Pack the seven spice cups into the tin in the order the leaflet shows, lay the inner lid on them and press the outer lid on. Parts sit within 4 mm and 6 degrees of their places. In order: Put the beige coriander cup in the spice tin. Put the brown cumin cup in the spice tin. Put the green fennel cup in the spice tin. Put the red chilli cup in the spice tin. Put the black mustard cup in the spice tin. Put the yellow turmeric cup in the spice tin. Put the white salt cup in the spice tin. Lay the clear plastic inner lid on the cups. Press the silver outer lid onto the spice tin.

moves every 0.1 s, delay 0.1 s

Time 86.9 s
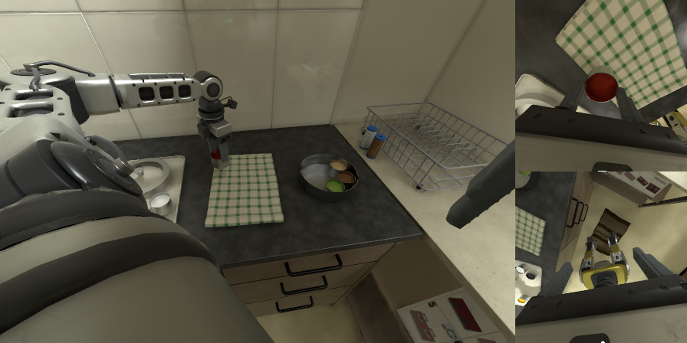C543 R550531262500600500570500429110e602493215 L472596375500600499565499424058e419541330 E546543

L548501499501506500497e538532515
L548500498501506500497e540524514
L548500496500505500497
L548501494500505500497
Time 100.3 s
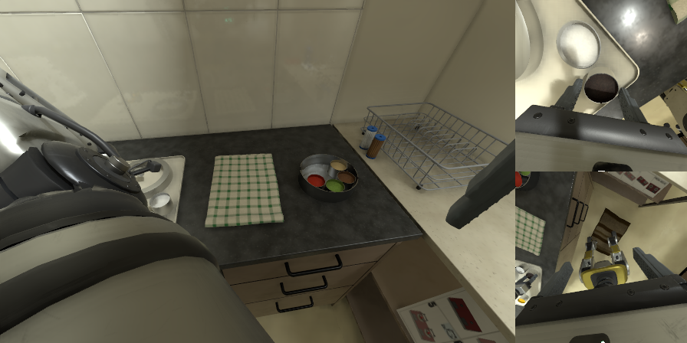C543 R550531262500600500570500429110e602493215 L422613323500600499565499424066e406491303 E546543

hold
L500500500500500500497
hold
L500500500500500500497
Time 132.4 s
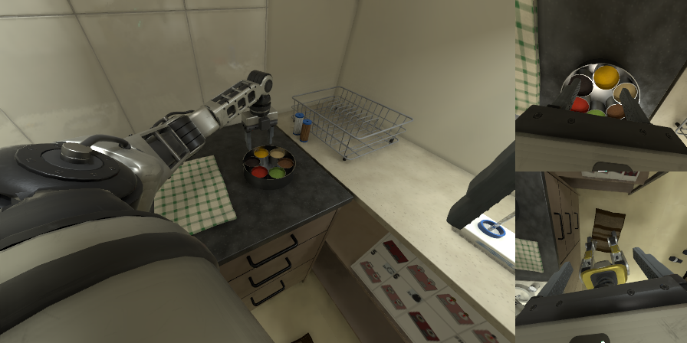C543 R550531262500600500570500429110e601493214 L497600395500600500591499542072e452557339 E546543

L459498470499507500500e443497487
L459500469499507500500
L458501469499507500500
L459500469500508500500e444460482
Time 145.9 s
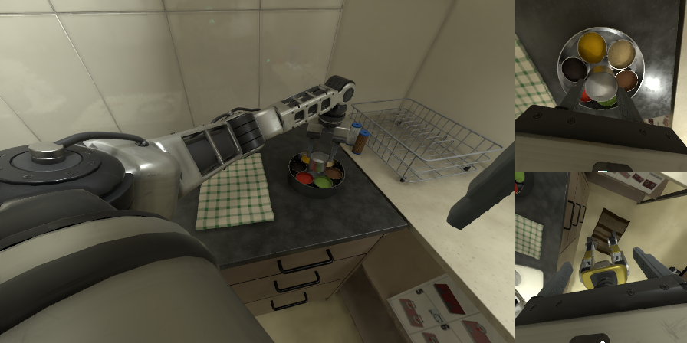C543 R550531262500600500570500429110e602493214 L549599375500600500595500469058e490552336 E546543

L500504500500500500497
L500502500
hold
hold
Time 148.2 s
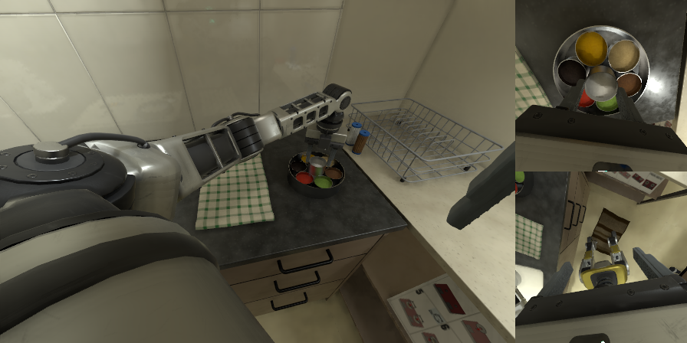C543 R550531262500600500570500429110e602493214 L549604375500600500595500469058e489554335 E546543

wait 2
L500500500
L500500500500500500497
L500500500500500500497
L500500500500500500497
L500500500500500500497
L500500500500500500497
L500502500500500500497
L500503500500500500497
L500505499500500500497
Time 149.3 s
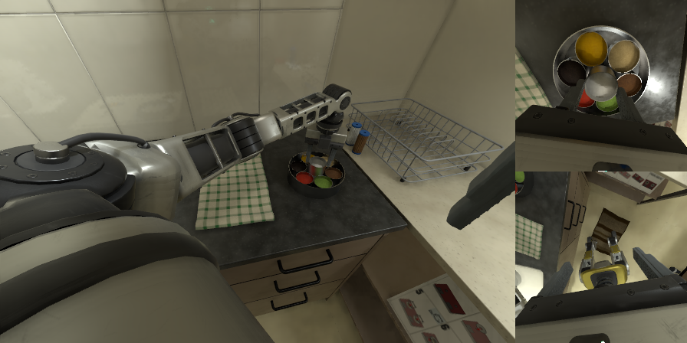C543 R550531262500600500570500429110e602493214 L549604375500600500595500469058e489555335 E546543

L500506499500500500497
L500507500500500500497
L500507500500500500497
L500507500500500500497
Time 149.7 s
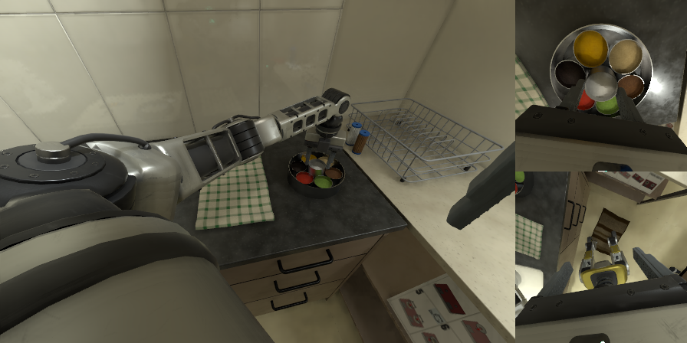C543 R550531262500600500570500429110e602493214 L549607375500600500595500469058e489555335 E546543

L500507500500500500497
L500506500500500500497
L500505500
L500504500
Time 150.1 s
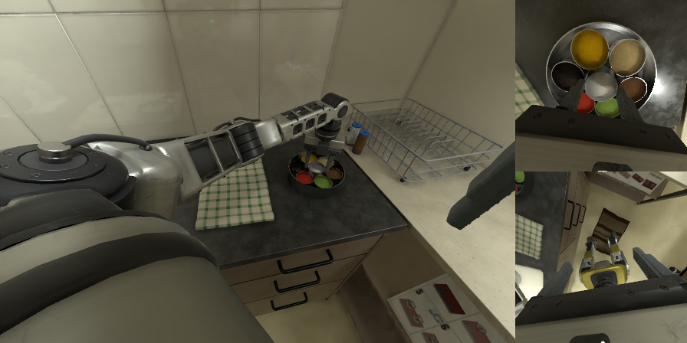C543 R550531262500600500570500429110e602493214 L549610375500600500595500469058e490556334 E546543

L500503500
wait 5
L500500500500500500497
L500500500500500500497
L500500500500500500497
L500500500500500500506
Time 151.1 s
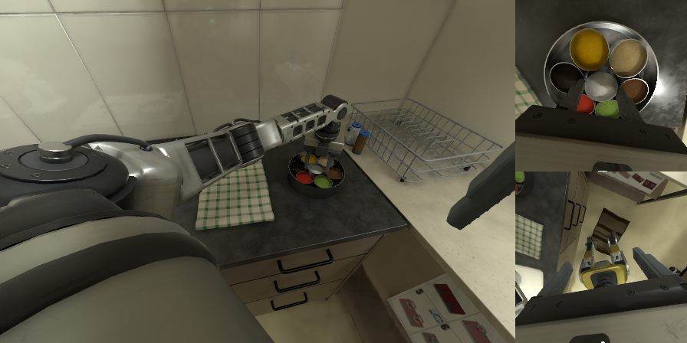C543 R550531262500600500570500429110e602493214 L549611375500600500595500469058e490557334 E546543

hold
hold
hold
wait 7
L500490500
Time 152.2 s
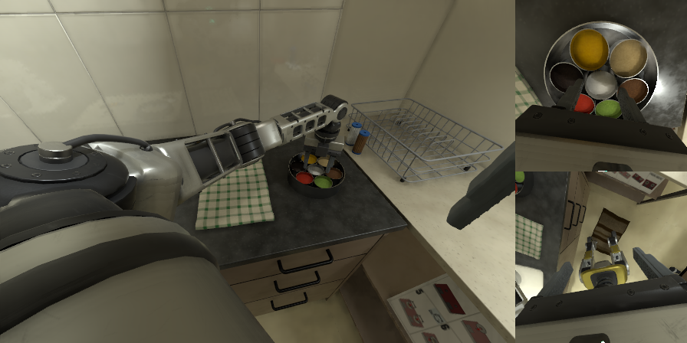C543 R550531262500600500570500429110e602493214 L549611375500600500595500469064e490557334 E546543

L499480500
L493475500501498500500
L483478498501497500497
L468486497501495500500e462505511
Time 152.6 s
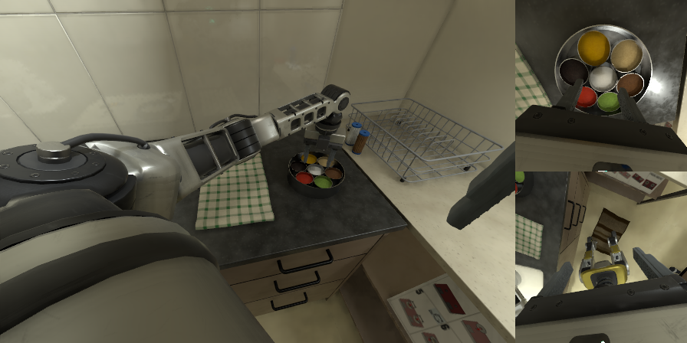C543 R550531262500600500570500429110e602493214 L547603375500600501596500471064e488555335 E546543

L455495496501492501500
L449500495502491501500
L448501494502491501500
L448501494502491501500
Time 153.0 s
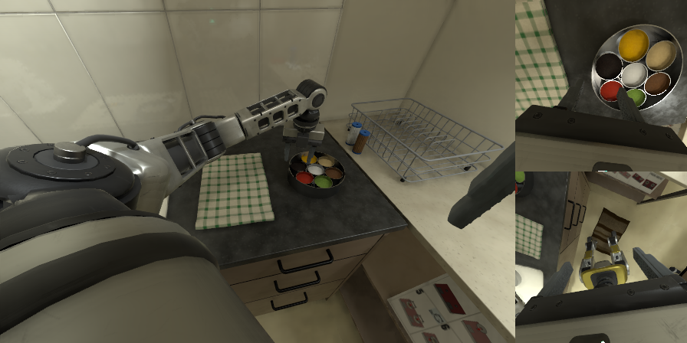C543 R550531262500600500570500429110e602493214 L528600373499600504598502482061e469559339 E546543

L448500495502491500497
L448500495501490500500
L447500495501490501500
L447501494502491501500
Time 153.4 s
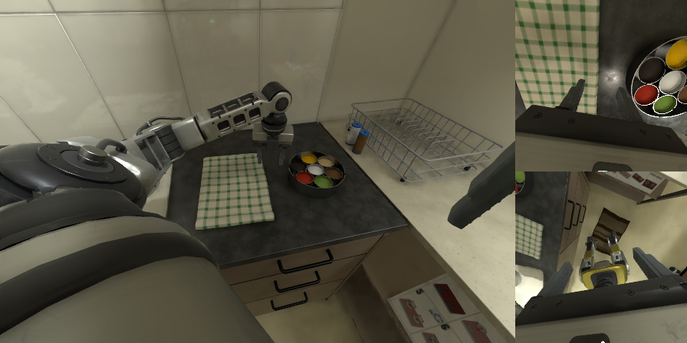C543 R550531262500600500570500429110e602493214 L503600370498600507600503498058e440558336 E546543

L447501494502491501497
L447500494502491501500
L448499495502491501500
L449499495502491501500
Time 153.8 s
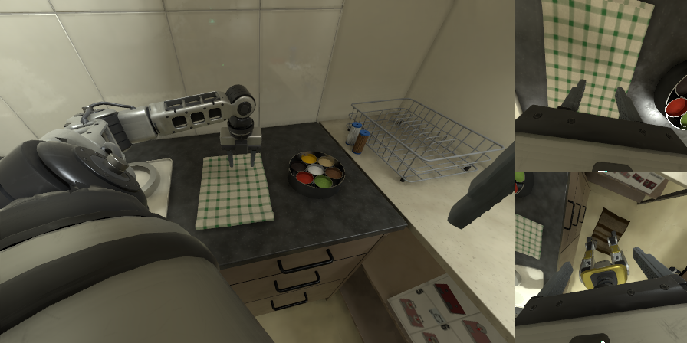C543 R550531262500600500570500429110e602493214 L483600368496599511600503509055e423548331 E546543

L449500495502491500497e474416484
L449499495502491500500e487418482
L447498495502491500500
L447499494502491501500
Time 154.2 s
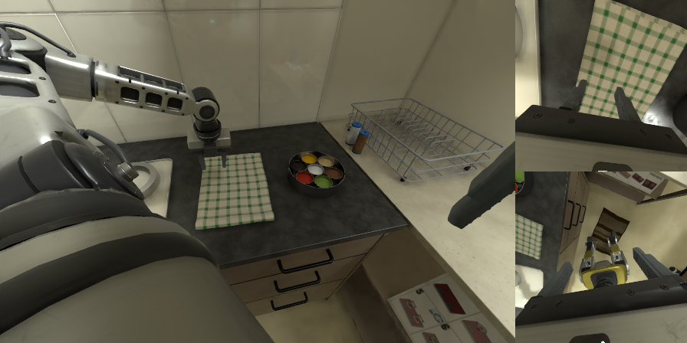C543 R550531262500600500570500429110e602493214 L458600365493599513597504524052e411509322 E546543

L447499495503491501500
L448500496502491501500
L448500496502491500496
L448500496502491500500
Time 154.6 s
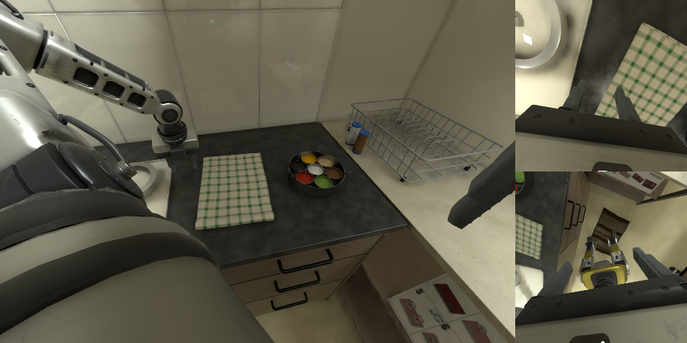C543 R550531262500600500570500429110e602493214 L439600363491598515593503536052e410498315 E546543

L448499495502491501500
L448500494503491501500
L447500494503491501500
L448500494502491501500
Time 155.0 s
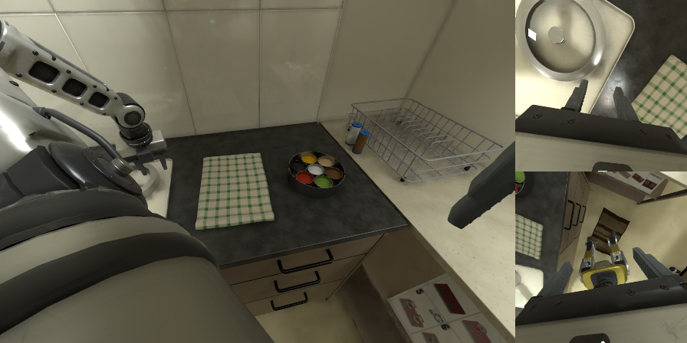C543 R550531262500600500570500429110e602493214 L416600361488598518588502548048e409491308 E546543

L449500495502491501496
L448500495502491501500
L447499495502491501500
L447499495503491501500
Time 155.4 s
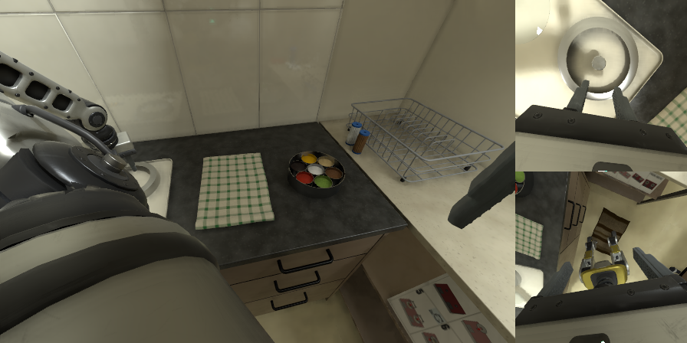C543 R550531262500600500570500429110e602493214 L391600358484597519579501561044e404493300 E546543

L447500494503491501500
L448502494502491501500
L448503494501491502500
L448504494501491502500
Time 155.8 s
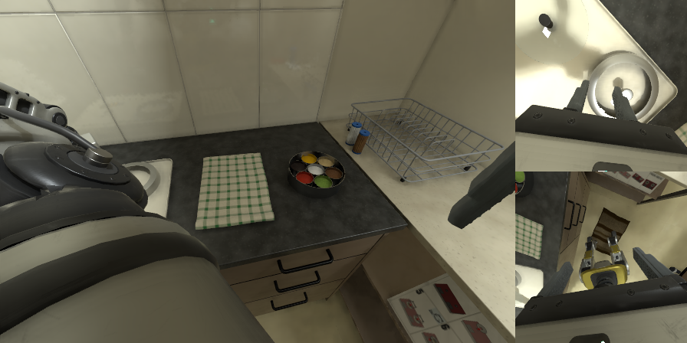C543 R550531262500600500570500429110e602493214 L371600356481596520572500570044e399497296 E546543

L448503494502491502500
L448504493502491502500
L448505494501491503500
L452504495501492503500
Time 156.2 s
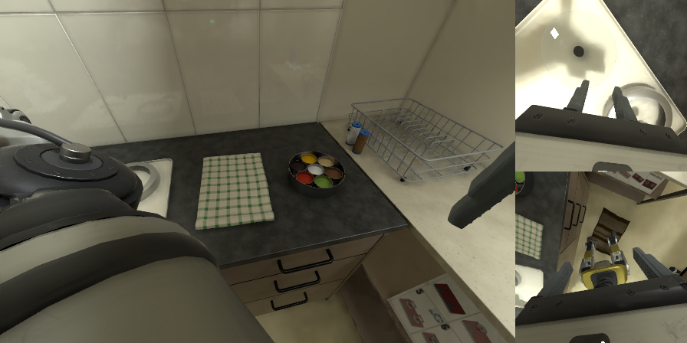C543 R550531262500600500570500429110e602493214 L348602353476595519562500579044e394507293 E546543

L458503496501493502500
L466502496501494502500
L475502497501495501500
L486501498
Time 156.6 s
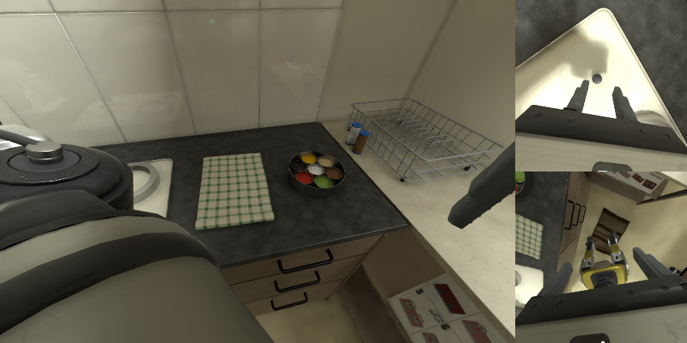C543 R550531262500600500570500429110e602493214 L332604351472594518553500585044e392518295 E546543

hold
L500500500500500501500
hold
hold
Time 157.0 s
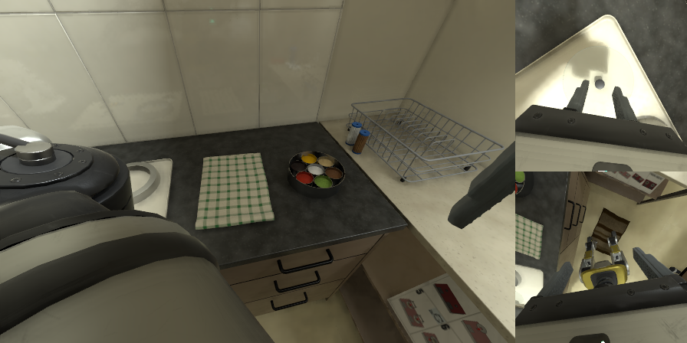C543 R550531262500600500570500429110e602493214 L330604351471594518552500585044e392521296 E546543

hold
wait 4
L500503500500500500497
L499508501500500500497
L500513501
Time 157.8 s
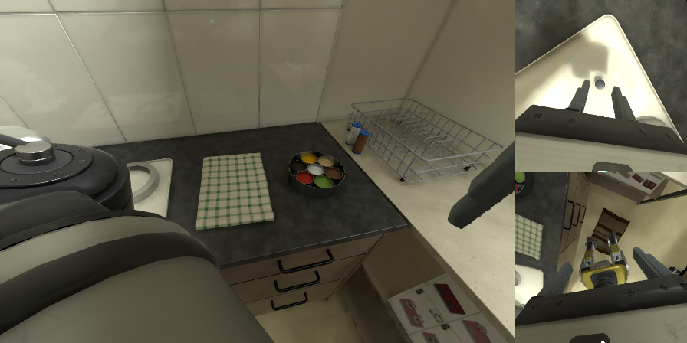C543 R550531262500600500570500429110e602493214 L329605351471594518552500585041e392522296 E546543

L500515501500500500497
L500517501500501500497
L500518501
L500518500e500519499
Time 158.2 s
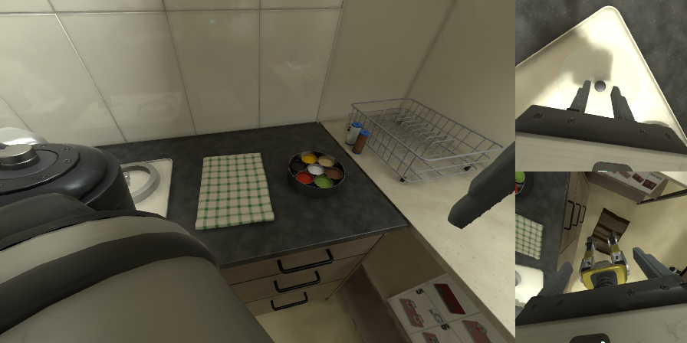C543 R550531262500600500570500429110e602493214 L329613351471594518553500585038e392528297 E546543

L500516500e500518498
L500513500e500516499
L500509500e500512500
L499505499
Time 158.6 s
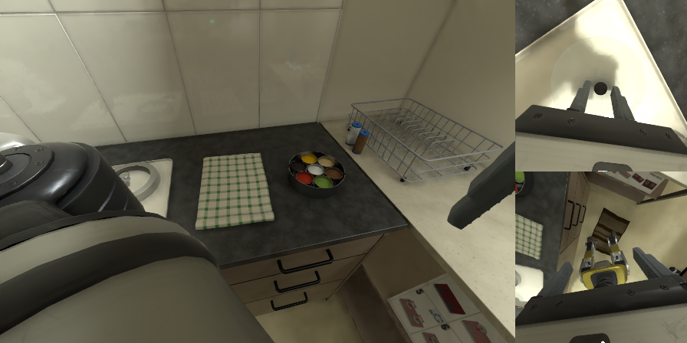C543 R550531262500600500570500429110e602493214 L330618351471594518553500585038e392534297 E546543

hold
hold
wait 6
L500500500500500500496
hold
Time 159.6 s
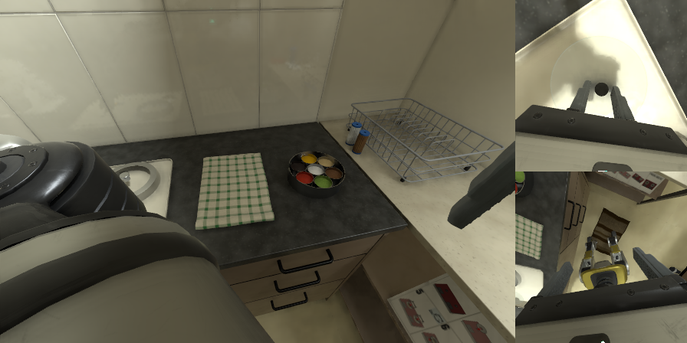C543 R550531262500600500570500429110e602493214 L329619351471594518553500585038e392536296 E546543

hold
L500500500500500500496
hold
L500500500500500500496
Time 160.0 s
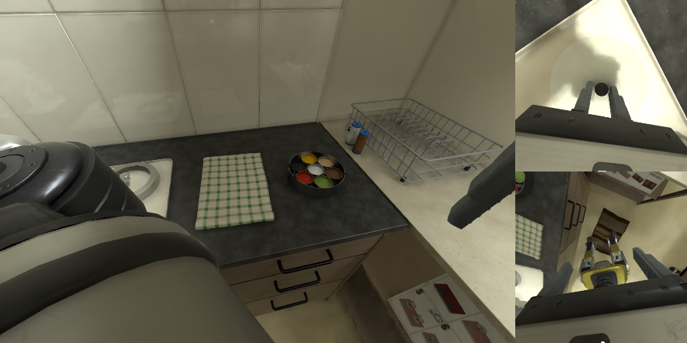C543 R550531262500600500570500429110e602493214 L329619351471594518553500585030e392536296 E546543

hold
L500500500500500500496
hold
L500500500500500500496
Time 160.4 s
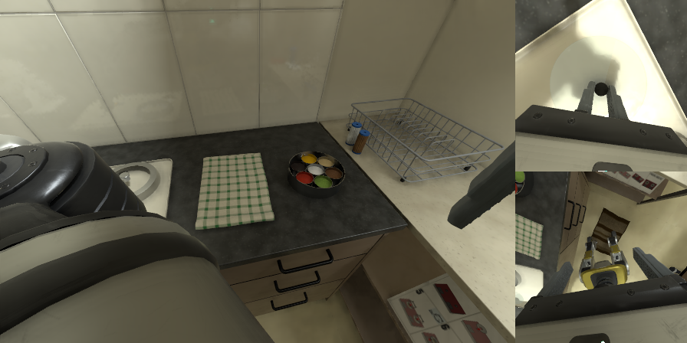C543 R550531262500600500570500429110e602493214 L329619351471594518553500585023e392536297 E546543

hold
L500500500500500500496
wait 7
L501492500
L500482500e496488493
L500472500e496481489
L500466500
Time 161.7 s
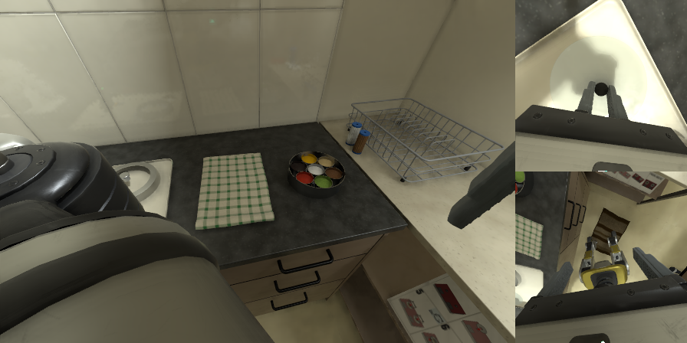C543 R550531262500600500570500429110e602493214 L329614351471594518553500585023e391531294 E546543

L503463500
L509465501
L522476503500503500500
L534489504500506500500
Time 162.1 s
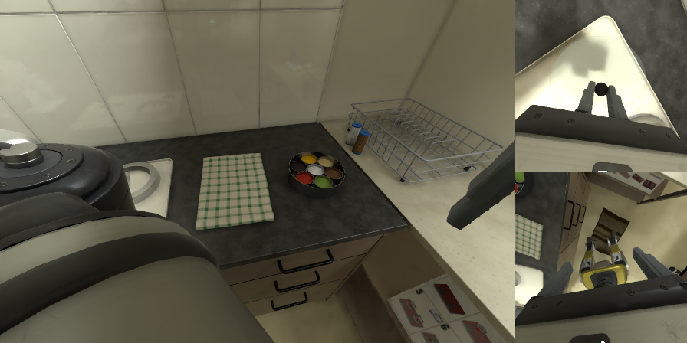C543 R550531262500600500570500429110e602493214 L332599351471594518553500585023e391518289 E546543

L542497506500508500500e504471494
L545499506500508500500e506472499
L547500506500508499500e507476500
L547500506500508499500
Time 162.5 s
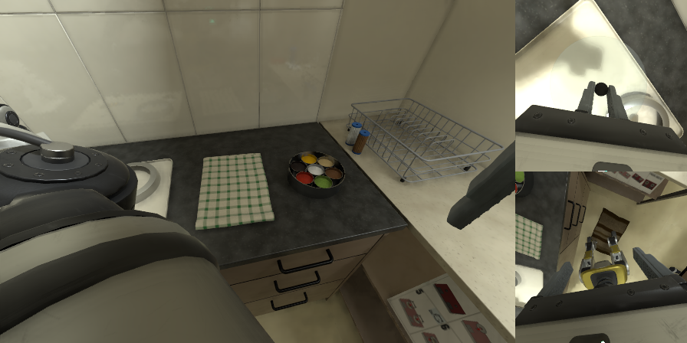C543 R550531262500600500570500429110e602493214 L348598354472594521561500579023e392509288 E546543

L546501505500507500500
L545501505500507500500
L545500505500508499500
L545499504500508499500
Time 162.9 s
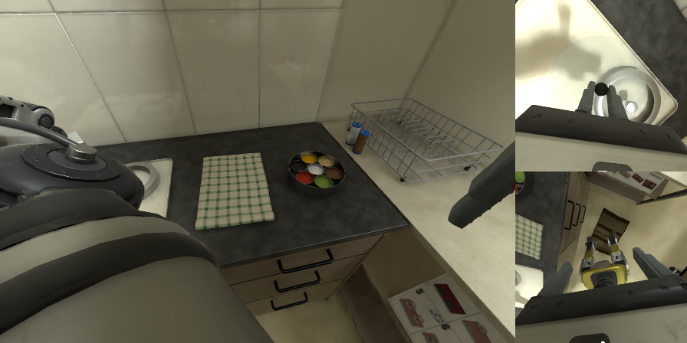C543 R550531262500600500570500429110e602493214 L368598356475594524570500572023e396500289 E546543

L546500504500507500500
L546500505500507500500
L546500506500508500500
L545500506500508500500e503499507
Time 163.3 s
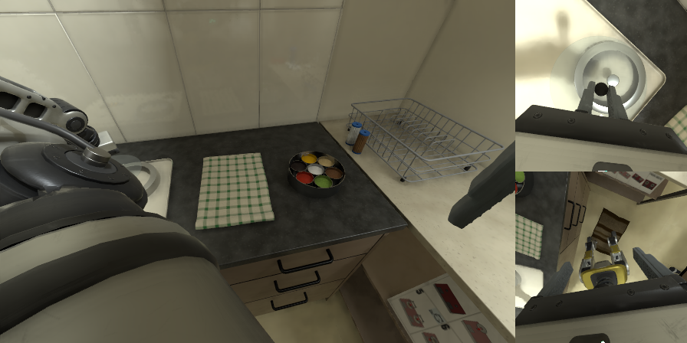C543 R550531262500600500570500429110e601493214 L387597358478594527577500563023e399494293 E546543

L546500505500507499500
L546500506500507499500
L545500505500508500500
L545500504500508500500
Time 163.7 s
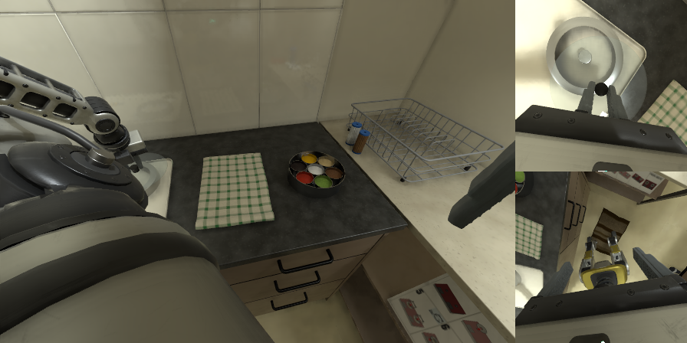C543 R550531262500600500570500429110e602493214 L409597361482594529585500553023e401495298 E546543

L546500504500508500500
L546500505500507500500
L546500505500507500500
L546500504500508499500
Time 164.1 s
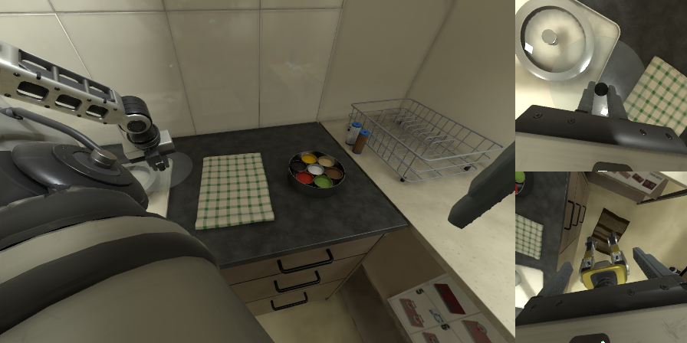C543 R550531262500600500570500429110e602493214 L427597363485594531590500544023e402498303 E546543

L546501505500508499500
L545501506500508500500
L545501506500507500500
L546501505500507500500
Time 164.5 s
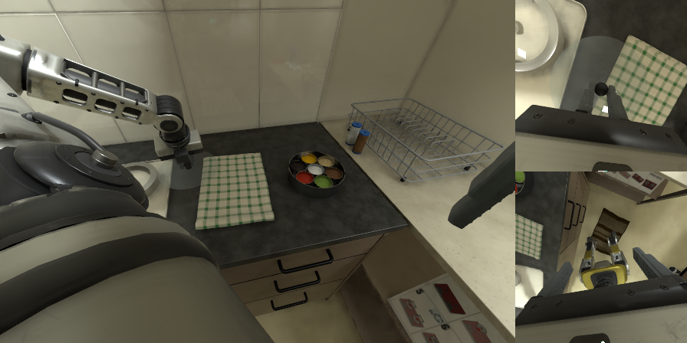C543 R550531262500600500570500429110e602493214 L446598365489594532594500534023e404507312 E546543

L546501505500508500500
L546501505500508500500
L546501506501508499500
L546502505501507499500
